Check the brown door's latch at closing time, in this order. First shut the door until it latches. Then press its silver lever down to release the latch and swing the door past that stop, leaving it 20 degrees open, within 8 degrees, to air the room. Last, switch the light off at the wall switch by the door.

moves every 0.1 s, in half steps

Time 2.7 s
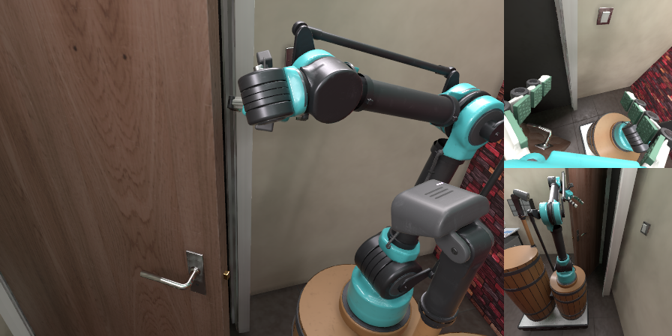C538 R511617449506558581599507487116

R500498498500500500460
R498508491495498505460
R494522482486494515460
R495536464475490525500
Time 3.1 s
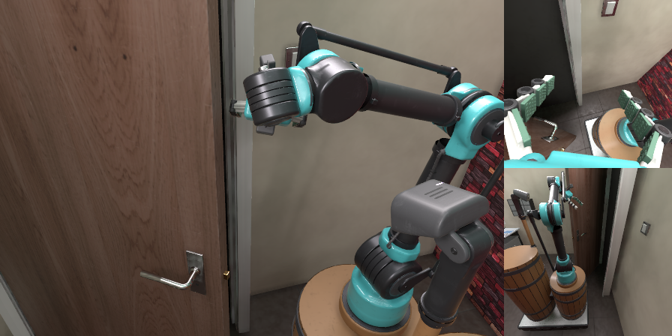C538 R510620446499564577598514489103

R496548443464486534460
R500554428457486539460
R509554418453490538469
R514554413452494533500
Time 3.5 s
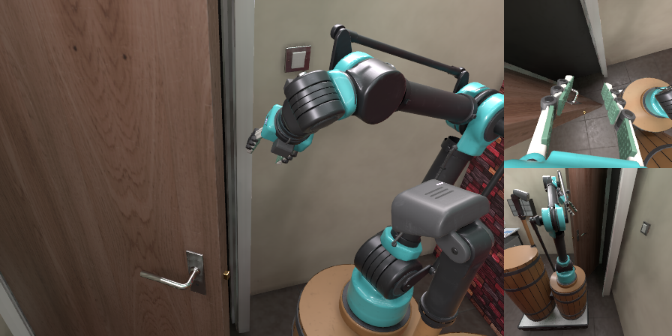C538 R510633430473580553592538489052

R516554411453496529500
R514558413457500524500
R507562415460502519500
R494564418463506515500
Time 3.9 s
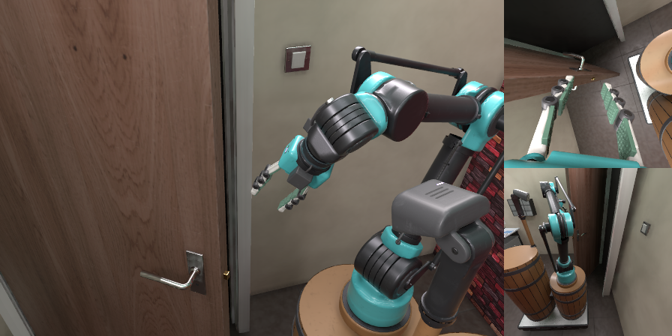C538 R512646411458586529584549475052

R483564419466512512500
R470564422466518510500
R457562427466524510500
R447558431467530508500
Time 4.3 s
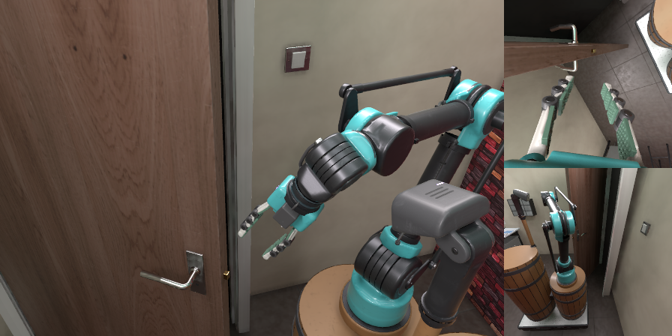C538 R504660395454588515573547450052

R442556436469534509500
R434554442473540508500
R428552449475546508500
R424548458481550510500
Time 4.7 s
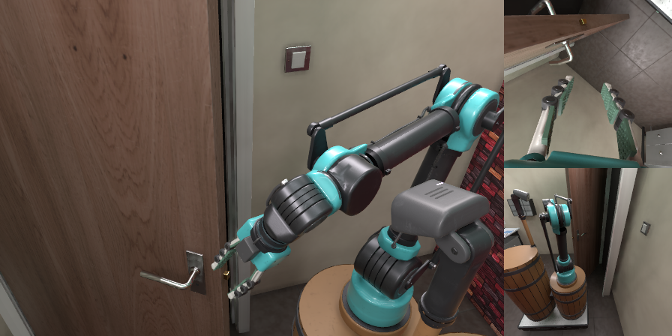C538 R489673383453587513549539422052

R421544470487554509500
R421536480493558511500
R426528491499558512500
R434516502505556514500
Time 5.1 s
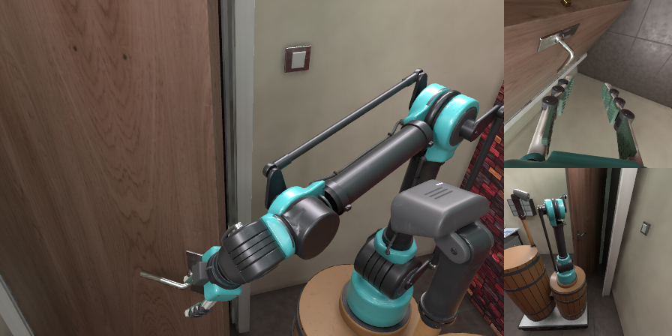C538 R472680380455584531507538408052

R440504509508556517500
R453496513511548515500
R468492511511536513500
R484492506508522510500
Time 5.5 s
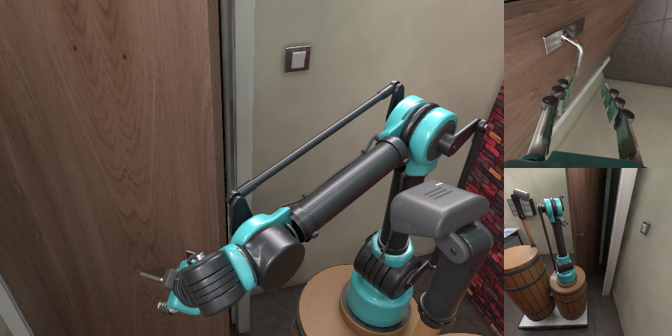C538 R462680382460576551473543414052

R497494503
hold
hold
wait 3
R504496499
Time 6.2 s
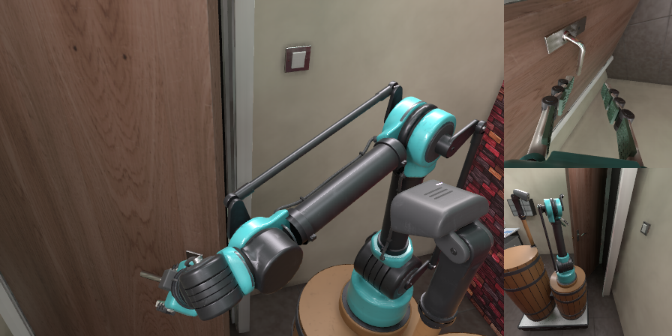C538 R462680383460575552471544415052

hold
hold
R501498502
R494508515
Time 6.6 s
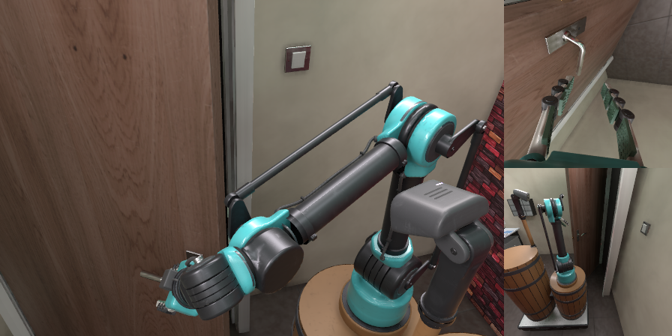C538 R462680383460575552471544415052

R486522530
R478536544
R474544553
R472548553
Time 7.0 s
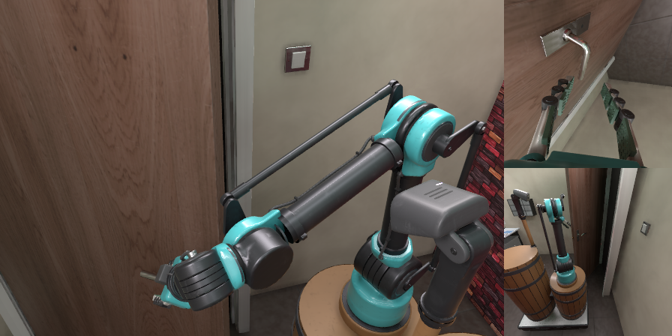C538 R457688392460575552471544415052

R474546547
R475544543
R475544541
R478542538
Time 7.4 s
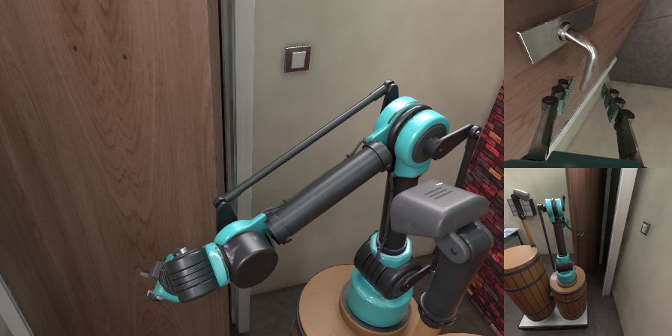C538 R451699402460575552471544415052

R479538532
R485530525
R490520516
R496508507
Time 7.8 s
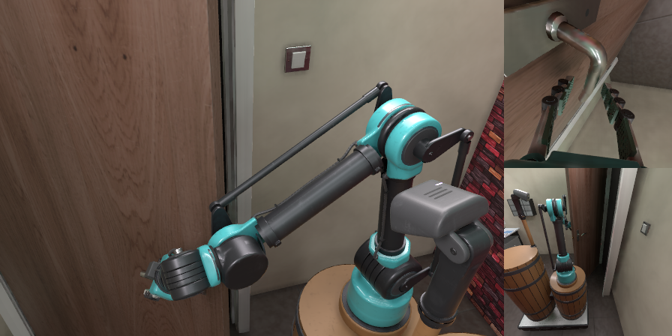C538 R447706408460575552471544415052

hold
hold
R502496499500500500460
R502496499500500500460
R502498500500500500460
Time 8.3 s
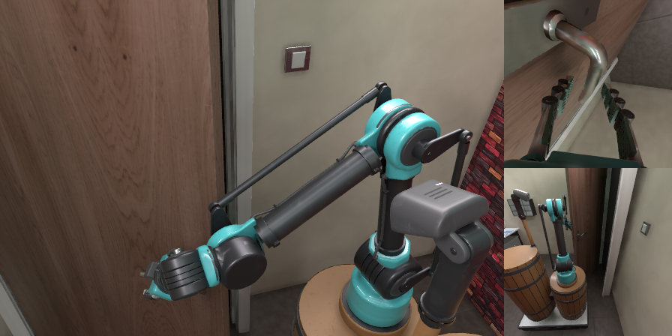C538 R447706408460575552471544415051

R502498500
R502498500500500500460
R502496499500500500469
hold
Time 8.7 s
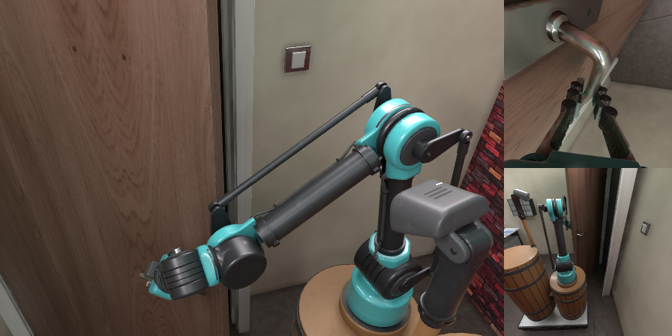C538 R447706408460575552471544415015

hold
hold
hold
hold
hold
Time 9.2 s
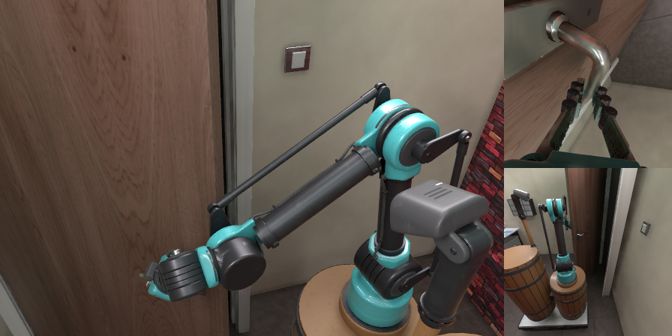C538 R447706408461575553470544415015

R512498519500494500500
R520498542500490500500
R529496571500484500500
R533496589498482500500
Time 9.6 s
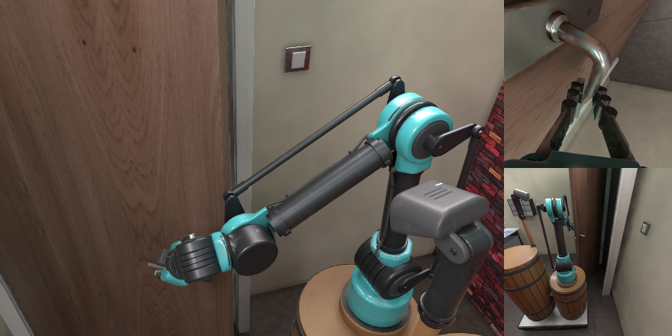C538 R450706416457575551475544414015

R534496600499480498500
R530496601500480498500
R524496599500482498500
R520498598499482496500
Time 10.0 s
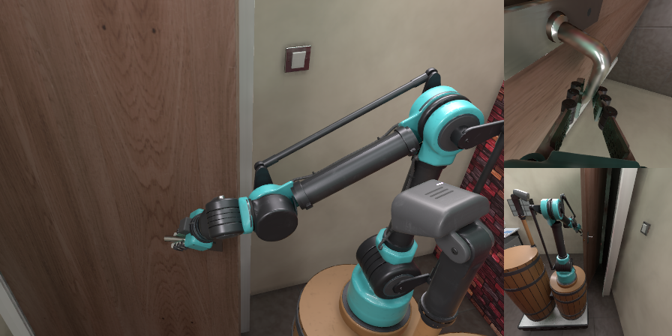C538 R457707441450575542490544411015

R518504598499482487500
R515510595500484477500
R514516592501484471500
R511518594502484468500
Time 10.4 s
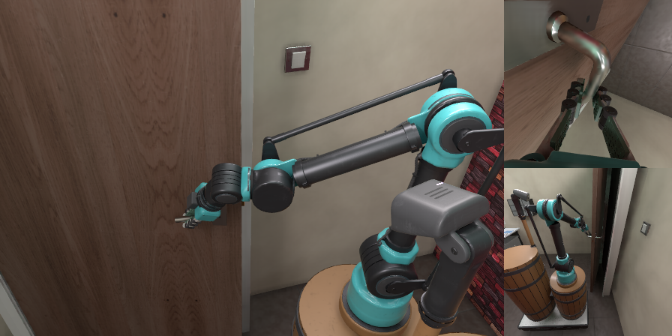C538 R460709460456582536506543410015

R511518596503484466500
R509518595503484466500
R507518593505484466500
R504518588505484466500
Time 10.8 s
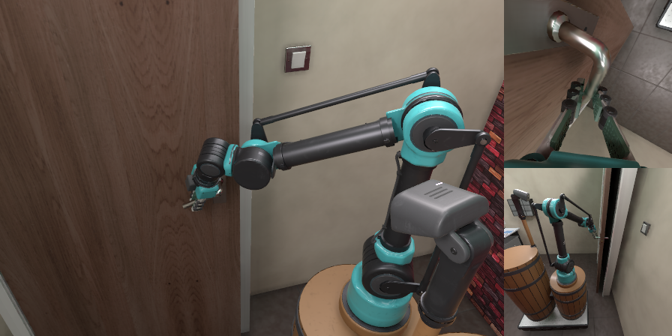C538 R462714481473590534528541413015

R502516581505486470500
R500512572504488474500
R499508562503490480500
R497504551503490488500
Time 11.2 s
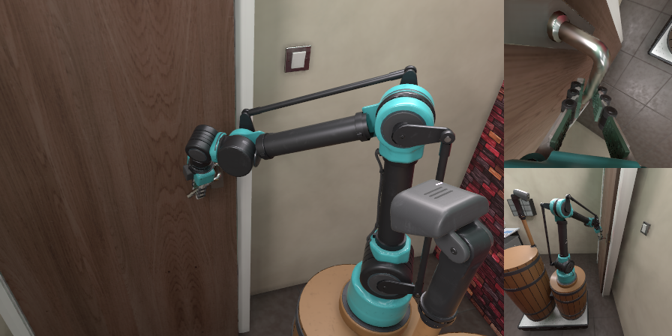C538 R462717499486593535544537418015

R496502538501492494500
R495500530501494496500
R496498524500494498500
R495498521
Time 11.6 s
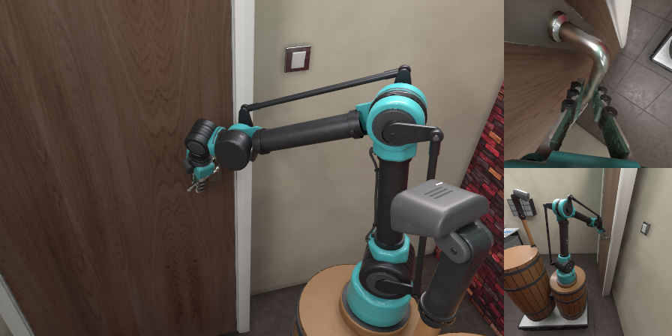C538 R461717506486593535549537421015

R497498512
R499498506
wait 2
R493492502495498511500
R490484499492500525500
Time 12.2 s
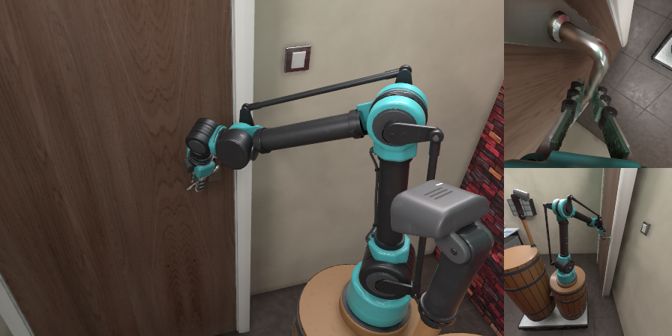C538 R460716506482592534547538420015

R488480499491500529500
R490478499491498529500
R490478498491498529500
R492478500491498529500
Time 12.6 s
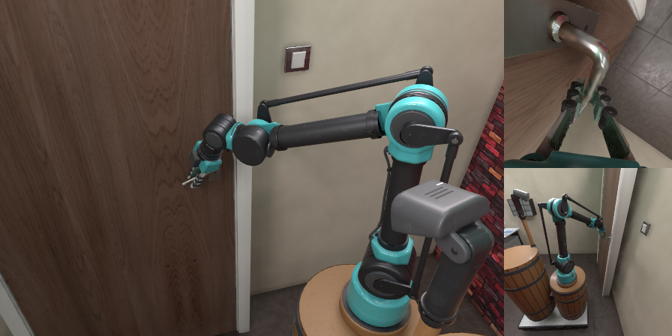C538 R458713505463589528539542418015

R492476498490498531500
R494476500491498529500
R494476499491498529500
R496476499491498527500
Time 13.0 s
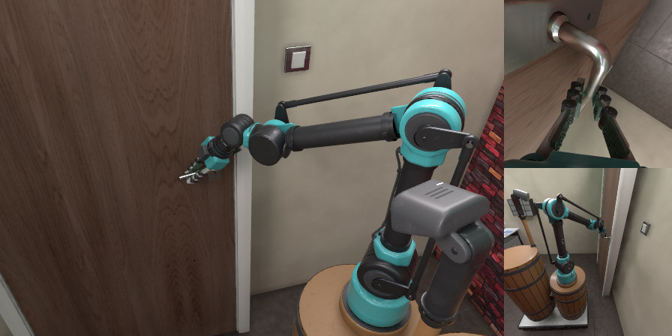C538 R457708505444579522529544415015

R498484500494500517500
R499492498
R499494496
R500494494
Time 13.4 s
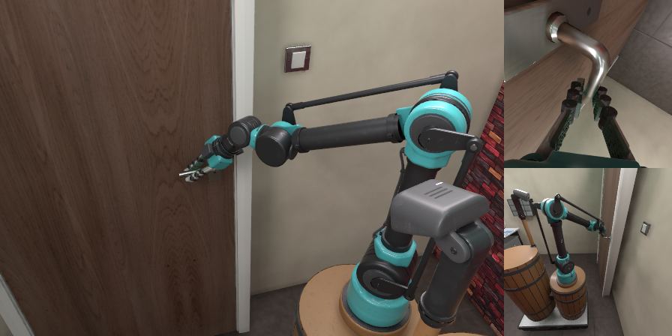C538 R457706505436574520524544413015

R500494492500500500500
R500494492
hold
hold
R501498496501500496500
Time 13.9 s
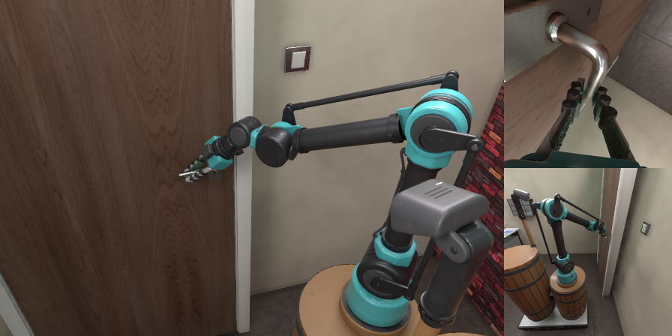C538 R457706504436574520524544413014

R500502500503498488500
R502512500506498477500
R502518500508498469500
R504520499509498465500
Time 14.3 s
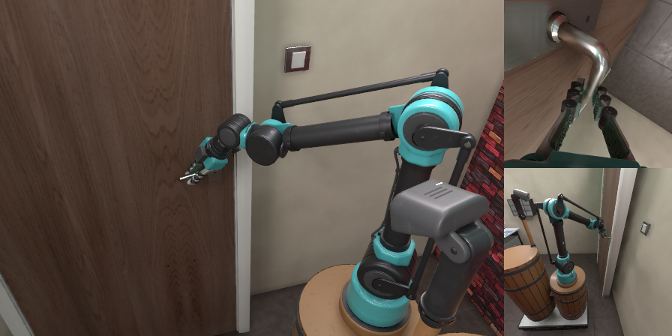C538 R457709505450583524531544416015

R506522500509498465500
R508522500509498465500
R510522501509498465500
R512520501509498465500
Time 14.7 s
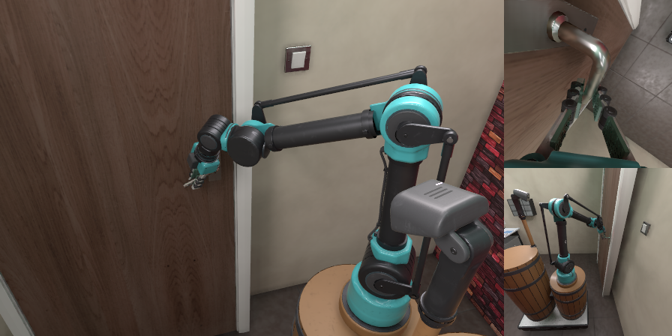C538 R459714505473591531542541419015

R512520503509498465500
R514520503509498465500
R514516502508498467500
R513510491504500478500
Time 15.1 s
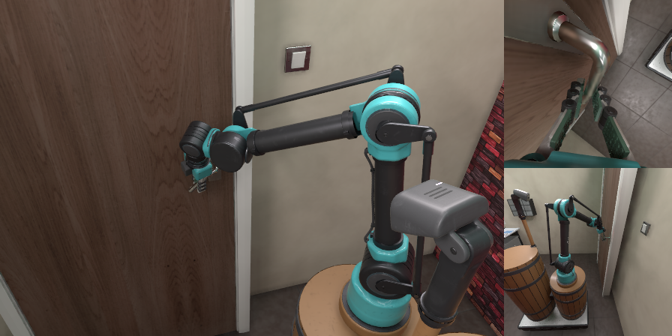C538 R462718506494592538551535422015

R508504475500502492500
R509498451498506500500
R509496432496510507500
R504490420494510517500
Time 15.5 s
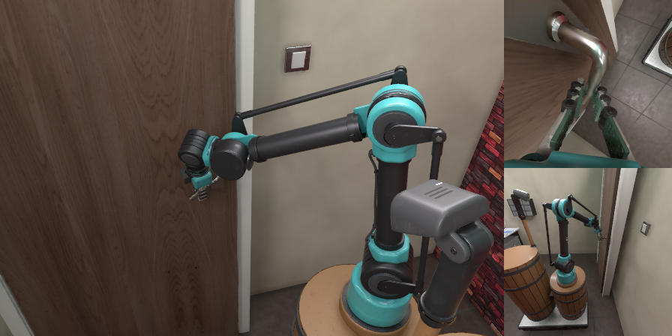C538 R464718495494592538544536418014

R498486419492510525500
R496482418491510529500
R494480420492510531500
R494480420494508531500
